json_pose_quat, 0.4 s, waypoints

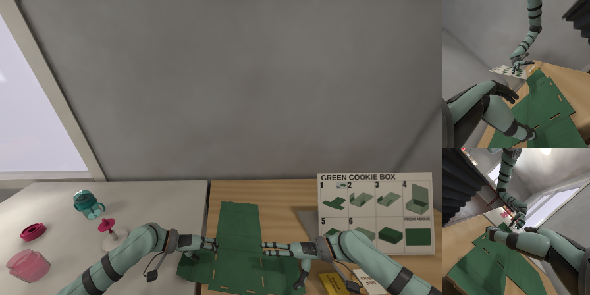R 420 -148 829, 2 47 -88, 3 88 47, 81, tips 78 30 79, 22 119 84, 3 129 86. L 411 101 836, 12 -45 -88, -23 85 -47, 60, tips 13 -2 105, 18 -74 105, 4 -75 106. Base. Camera 161 11 1382, 87 11 -48, 12 -99 -2
{"right": {"position": [0.420, -0.148, 0.829], "rotation": [0.005, 0.018, 0.970, 0.243], "gripper": 0.081, "thumb": [0.078, 0.030, 0.079], "index": [0.022, 0.119, 0.084], "middle": [0.003, 0.129, 0.086]}, "left": {"position": [0.411, 0.101, 0.836], "rotation": [0.032, -0.129, 0.962, -0.240], "gripper": 0.060, "thumb": [0.013, -0.002, 0.105], "index": [0.018, -0.074, 0.105], "middle": [0.004, -0.075, 0.106]}, "base": [0.000, 0.000, 0.000]}

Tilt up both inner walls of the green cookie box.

{"right": {"position": [0.431, -0.175, 0.819], "rotation": [0.009, 0.036, 0.970, 0.241], "thumb": [0.078, 0.031, 0.078], "index": [0.022, 0.120, 0.081], "middle": [0.003, 0.129, 0.085]}, "left": {"position": [0.411, 0.085, 0.833], "rotation": [0.068, -0.264, 0.932, -0.239], "gripper": 0.050, "thumb": [0.013, -0.004, 0.105], "index": [0.018, -0.067, 0.105], "middle": [0.004, -0.067, 0.106]}}
